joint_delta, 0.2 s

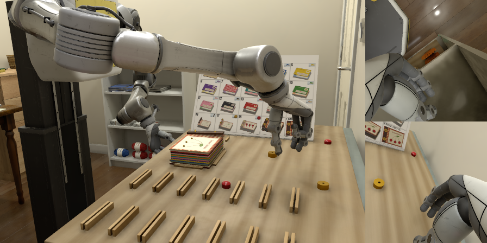R joints 65 49 -73 92 73 -42 10, 724 -138 929, -1 1 -100, 66 75 0, 42, tips 14 22 134, 26 81 136, 7 79 135, -11 43 71. L joints -14 51 -75 128 -36 -71 -92, 275 231 752, 94 0 -34, 34 0 94, 14, tips 16 -36 134, 25 -66 136, 6 -66 135, -11 -67 131. Torso joints 772. Base. Camera 778 -938 1198, -36 90 -25, 93 37 -4

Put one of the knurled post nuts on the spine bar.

R510454507358575508386495t500502500i500497500m500499500r500500499 L500500500500500500500499t500500500m500500500 B500500500
